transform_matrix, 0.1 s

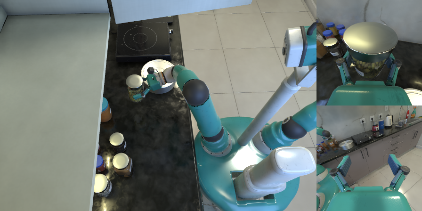R 463 -310 239, 48 88 -7, 86 -48 -14, 96. L 253 562 181, -20 94 -27, 98 21 0, 78. Camera -370 465 1094, 50 -2 -86, -4 -100 0
right matrix: 0.160 0.865 0.476 0.463 -0.008 -0.482 0.876 -0.310 0.987 -0.144 -0.070 0.239; gripper: 0.096
left matrix: -0.056 0.977 -0.204 0.253 0.268 0.212 0.940 0.562 0.962 -0.002 -0.274 0.181; gripper: 0.078

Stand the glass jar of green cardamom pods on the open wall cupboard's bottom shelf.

right matrix: 0.160 0.865 0.476 0.463 -0.008 -0.481 0.877 -0.311 0.987 -0.144 -0.070 0.262
left matrix: -0.057 0.977 -0.204 0.254 0.269 0.212 0.939 0.562 0.961 -0.001 -0.275 0.204; gripper: 0.068
